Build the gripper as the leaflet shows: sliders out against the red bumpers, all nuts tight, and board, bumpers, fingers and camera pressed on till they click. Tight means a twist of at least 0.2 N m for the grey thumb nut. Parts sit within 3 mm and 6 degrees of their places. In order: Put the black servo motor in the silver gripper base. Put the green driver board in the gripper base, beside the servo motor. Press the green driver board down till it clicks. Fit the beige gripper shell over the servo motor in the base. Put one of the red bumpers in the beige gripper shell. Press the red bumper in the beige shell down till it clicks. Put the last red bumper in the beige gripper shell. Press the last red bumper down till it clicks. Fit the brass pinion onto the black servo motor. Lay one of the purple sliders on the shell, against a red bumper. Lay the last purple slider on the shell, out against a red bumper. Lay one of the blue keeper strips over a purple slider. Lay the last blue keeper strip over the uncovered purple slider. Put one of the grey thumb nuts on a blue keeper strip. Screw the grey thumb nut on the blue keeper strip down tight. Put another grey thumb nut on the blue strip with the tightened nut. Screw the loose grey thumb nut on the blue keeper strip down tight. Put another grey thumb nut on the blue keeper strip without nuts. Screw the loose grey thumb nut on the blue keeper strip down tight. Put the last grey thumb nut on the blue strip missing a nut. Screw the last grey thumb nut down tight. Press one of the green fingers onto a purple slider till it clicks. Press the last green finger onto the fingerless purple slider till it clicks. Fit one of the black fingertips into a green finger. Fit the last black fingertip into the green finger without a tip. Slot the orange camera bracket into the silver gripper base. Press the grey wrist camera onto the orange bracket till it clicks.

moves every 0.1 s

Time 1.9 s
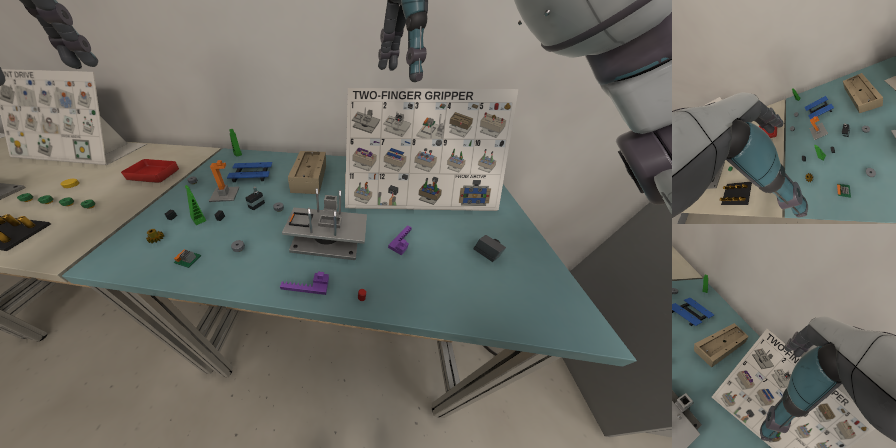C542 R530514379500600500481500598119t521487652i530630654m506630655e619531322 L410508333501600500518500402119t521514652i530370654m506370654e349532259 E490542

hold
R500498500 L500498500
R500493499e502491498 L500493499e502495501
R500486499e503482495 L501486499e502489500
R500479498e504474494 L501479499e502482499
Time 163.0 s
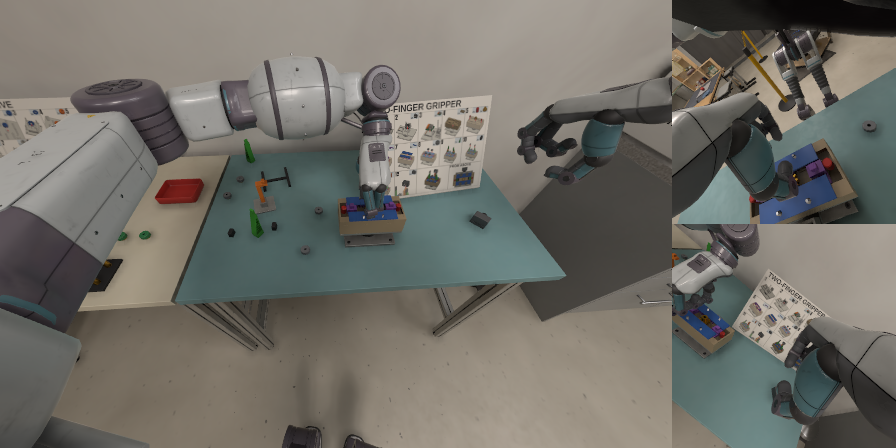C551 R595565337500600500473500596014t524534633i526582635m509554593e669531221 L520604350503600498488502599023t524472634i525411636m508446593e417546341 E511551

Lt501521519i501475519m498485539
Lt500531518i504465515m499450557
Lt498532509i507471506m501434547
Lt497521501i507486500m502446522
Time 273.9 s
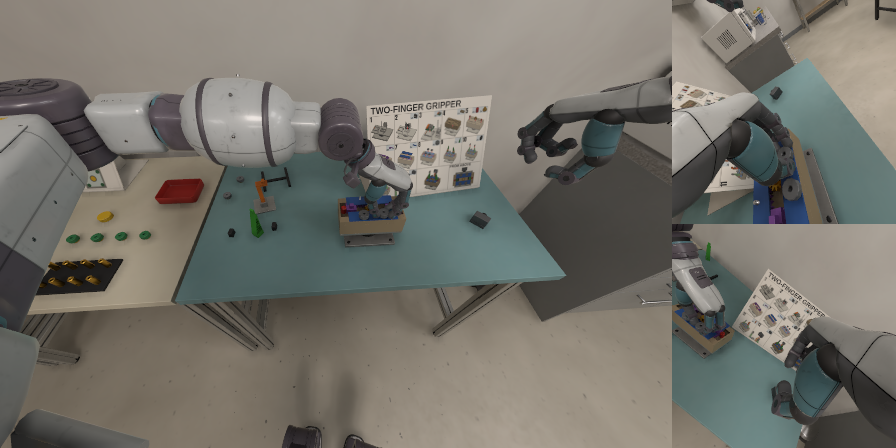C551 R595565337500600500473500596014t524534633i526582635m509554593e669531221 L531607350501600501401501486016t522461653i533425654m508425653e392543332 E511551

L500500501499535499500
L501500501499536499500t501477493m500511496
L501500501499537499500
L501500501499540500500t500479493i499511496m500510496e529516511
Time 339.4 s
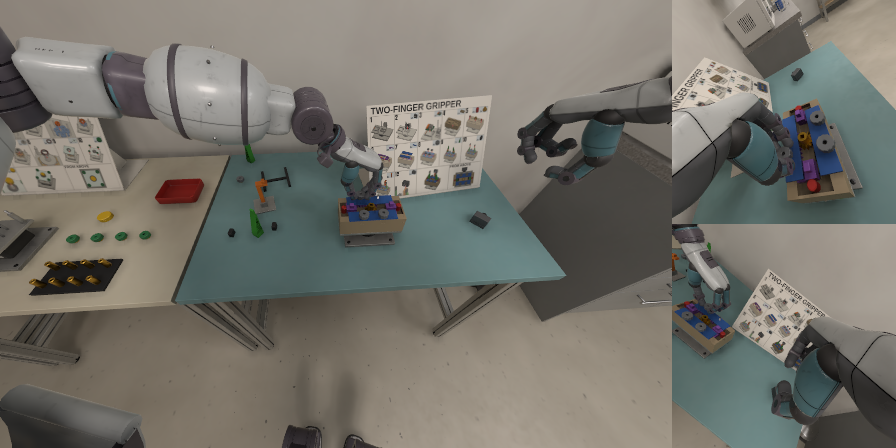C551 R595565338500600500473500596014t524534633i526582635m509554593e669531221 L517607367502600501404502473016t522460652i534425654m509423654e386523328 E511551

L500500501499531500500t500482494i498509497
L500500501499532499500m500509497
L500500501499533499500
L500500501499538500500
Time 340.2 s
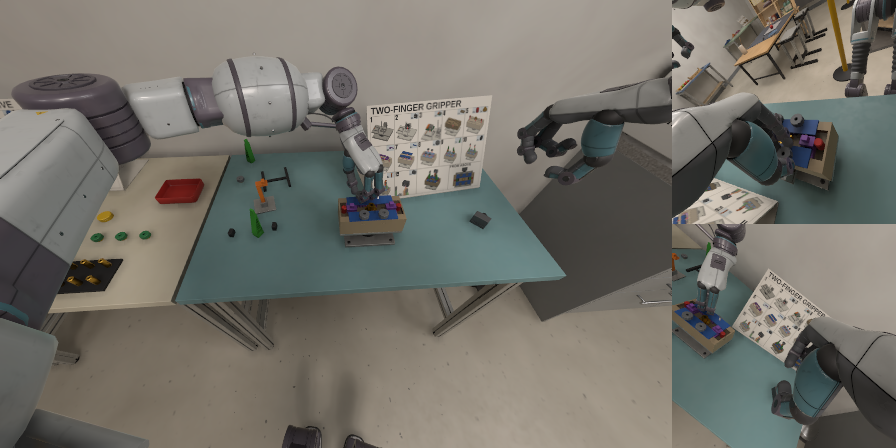C551 R595565337501600500473500596014t524534633i526582635m509554593e670531221 L517607367503600499437503578016t522460653i534425654m509423654e404543337 E511551

L503500500500560501500e564499519
L503500500500560501500
L503500500500560502500e561488512
L503500499500551502500e549477508
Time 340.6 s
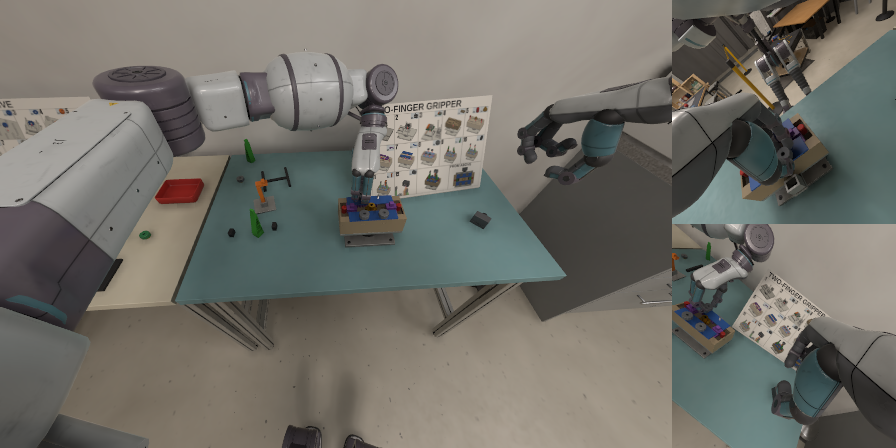C551 R595565337501600500473500596014t524534633i526582635m509554593e670531221 L517607367502600497514502599016t522461653i534425654m509423654e427542343 E511551

L502500499500530502500
L501500499500511502500i499508498m500508497
Lt498483495
L501500499
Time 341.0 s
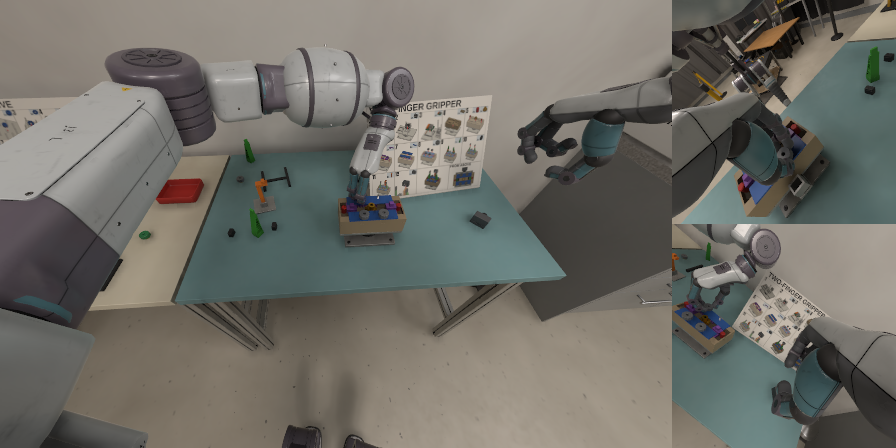C551 R595565337500600500473500596014t524534633i526582635m509554593e670531221 L517607367501600497531502595016t522461653i534425654m509423654e434537344 E511551

Lt499485496i498506498m500507497
Lt500494498i499502499m500503499
L501500499500499500500t501500500i500499500m499500500
Lm500499500
L501500499500497500500t500501500i500499500
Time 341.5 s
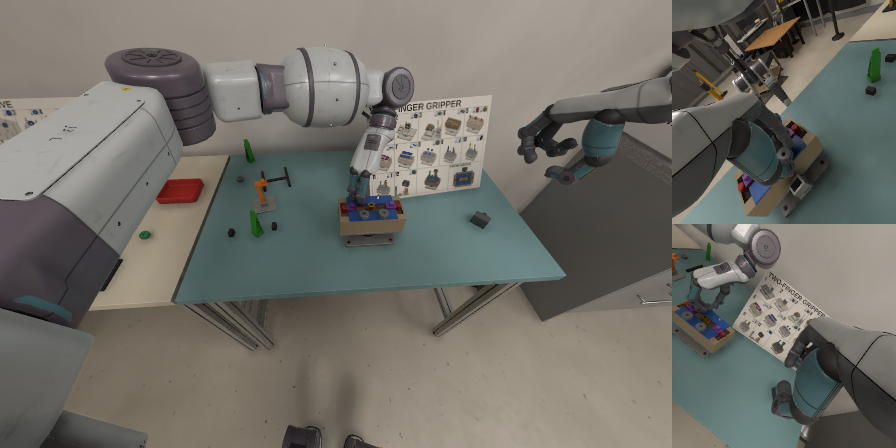C551 R595565337500600500473500596014t524534633i526582635m509554593e670531221 L517607367501600497530502595019t522463653i534424655m509422655e434537344 E511551

L501500499500481500500i500499500m500499500e488499499
L500500500500460500500t500502500i500498500m500498500
L498499501500446500500t500502500i500497500m500497500e452503492
L497498500500442499500t500502500
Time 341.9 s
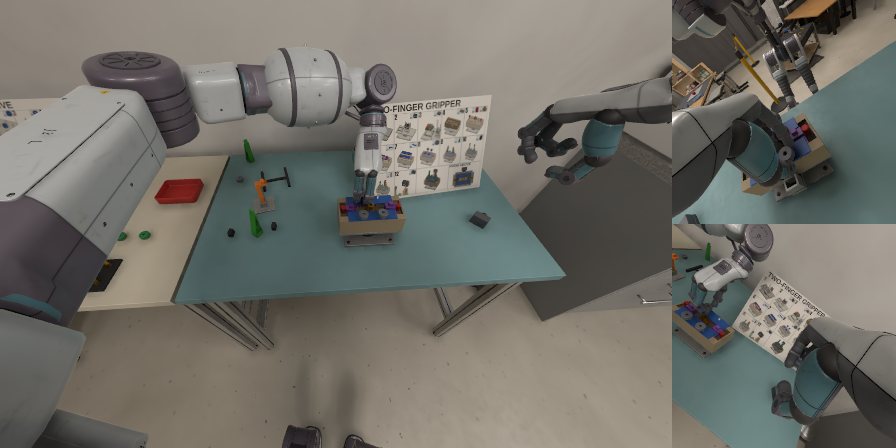C551 R595565337500600500473500596014t524534633i526582635m509554593e669531221 L517607367500600498485502599024t522465653i535421655m509420655e423538343 E511551

L498497500500440499500e437497484
L498498499500440498500i499498500m500499500
L499498500500443498500t499500500e442488479
L499498499500447498500
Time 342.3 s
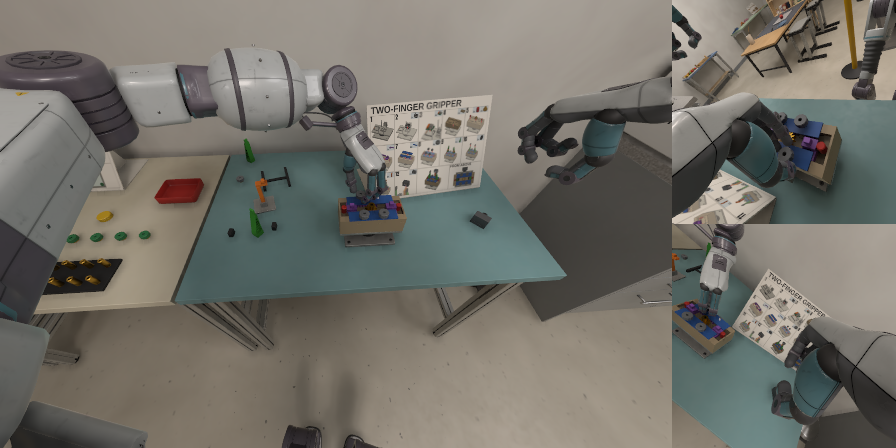C551 R595565337500600500473500596014t524534633i526582635m509554593e670531221 L517607367500600499418501557027t522466653i534419655m509419655e401535336 E511551

L499498499500453498500e461477481
L499500498501460498500
L500499500501466498500
L500500499501469498500e489468490
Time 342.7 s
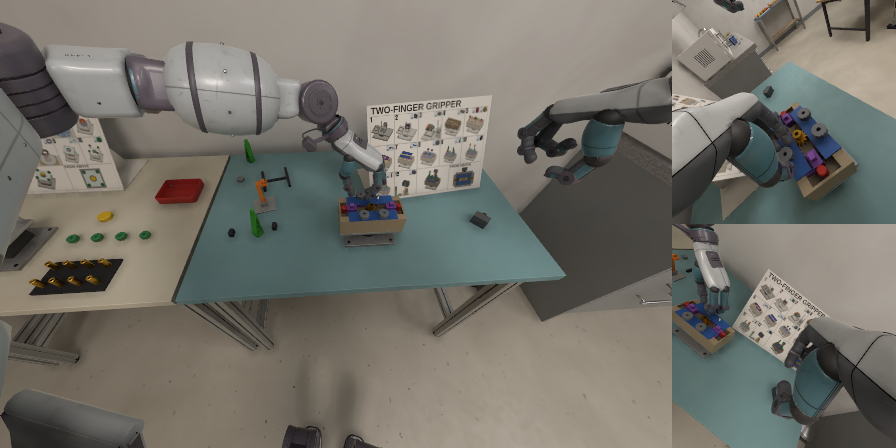C551 R595565338500600500473500596014t524534633i526582635m509554593e670531221 L517606367501600499400501502027t521466653i534418655m509419655e389526330 E511551

L499500500501470499500
L499499499501472499500
L500500498501474500500e498486497
Re500502500 L500500499501475500500e494507498
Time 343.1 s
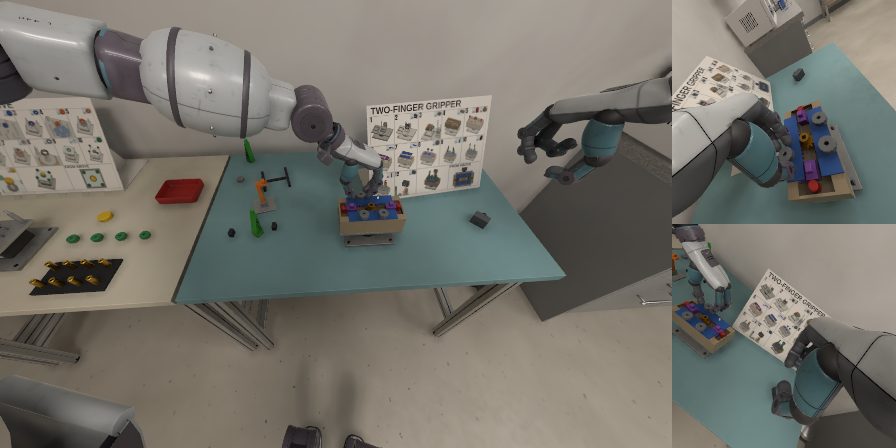C551 R595565337500600500473500596014t524534633i526582635m509554593e669531221 L517606367502600500407502464027t521466653i534418655m509419655e388514328 E511551

L500501499501473500500e491525500
L500499500501469500500e493536502
L500500500501464500500e502537506
L501500501501460500500
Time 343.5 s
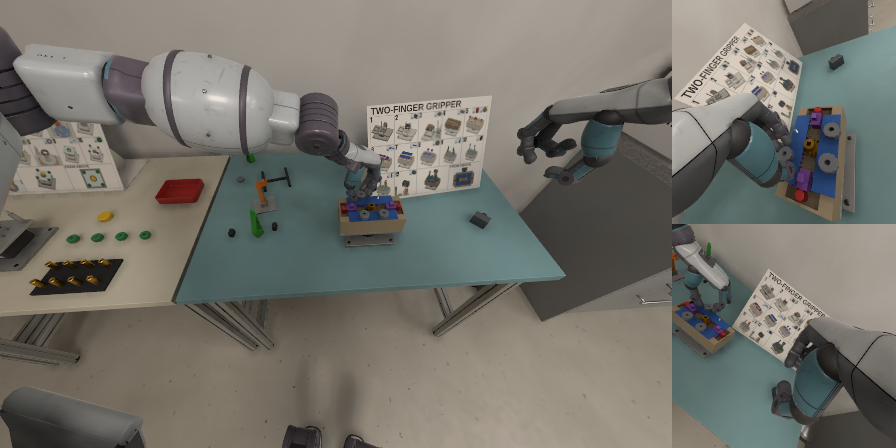C551 R595565338500600500473500596014t524534633i526582635m509554593e670532221 L517607367502600500430501429027t521466653i534418655m509419655e387526328 E511551

L502500500501455500500
L502500500501451501500e538505519
L502501500501447501500
L502501500501444502500e560503524
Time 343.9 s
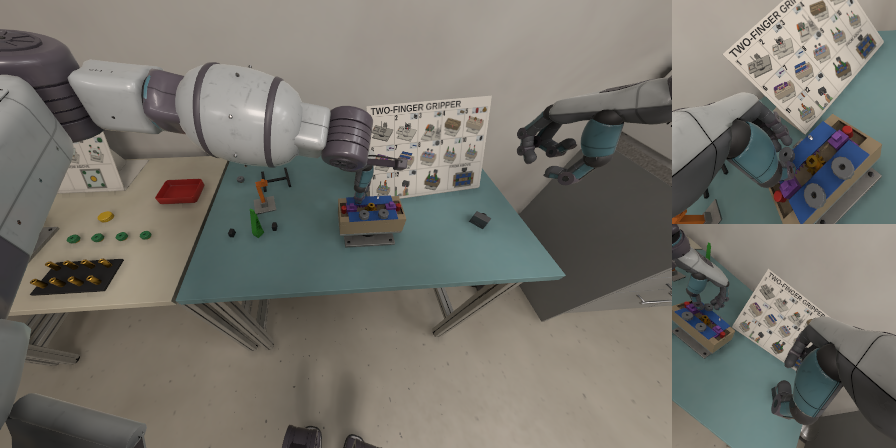C551 R595565338500600501473500596014t524534633i526582635m509554593e670532222 L517607367502600500489500401027t521466653i534418655m509419655e399531335 E511551

L501503499501458503500
L501500500502479503500
hold
hold
